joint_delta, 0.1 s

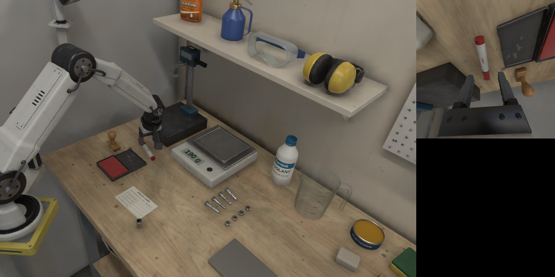R joints -53 43 94 26 42 92, 370 438 64, -19 23 -95, -84 -54 4, 44. Camera 558 -526 820, 3 80 -60, 100 2 8

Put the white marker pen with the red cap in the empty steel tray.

R501514498505490491500
